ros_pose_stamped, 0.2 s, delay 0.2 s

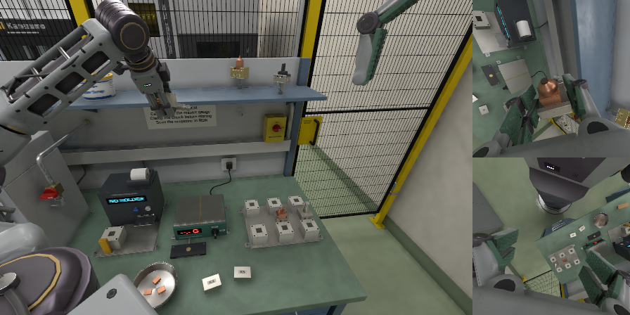R 351 28 711, 0 0 -100, 0 100 0, 112. L 442 602 575, 47 34 -81, 53 63 57, 52. Camera 96 60 752, 68 52 -52, 61 -79 0
right_pose: {position: {x: 0.3512, y: 0.0283, z: 0.7109}, orientation: {x: 0.000, y: -1.000, z: 0.001, w: 0.001}}
right_gripper: {position: 0.1119}
left_pose: {position: {x: 0.4423, y: 0.6016, z: 0.5754}, orientation: {x: 0.344, y: 0.888, z: 0.256, w: 0.165}}
left_gripper: {position: 0.0518}

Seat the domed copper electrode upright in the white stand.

right_pose: {position: {x: 0.3514, y: 0.0282, z: 0.7109}, orientation: {x: 0.000, y: -1.000, z: 0.001, w: 0.001}}
left_pose: {position: {x: 0.4704, y: 0.5340, z: 0.5051}, orientation: {x: 0.495, y: 0.795, z: 0.330, w: 0.118}}
left_gripper: {position: 0.0419}
